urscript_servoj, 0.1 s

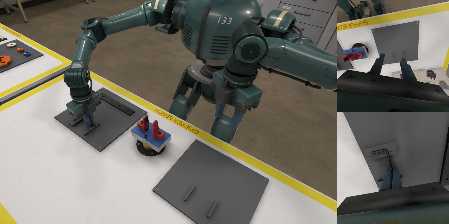R joints 71 45 -80 88 -103 85 132, 506 -251 824, 0 0 -100, -100 0 0, 4. L joints 101 55 -80 113 -76 105 38, 399 230 1052, 1 0 -100, 38 92 0, 44. Torso joints 360. Base. Camera 825 345 1459, -60 -42 -68, -59 80 3
servoj([1.2356, 0.7898, -1.4036, 1.5305, -1.8021, 1.4898, 2.3037]) # right
rq_move(245) # right
servoj([1.7676, 0.9593, -1.3885, 1.9773, -1.3318, 1.8348, 0.6661]) # left
rq_move(152) # left
set_torso([0.360])
set_base([0.000, 0.000, 0.0000])

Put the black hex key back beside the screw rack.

rq_move(152) # right
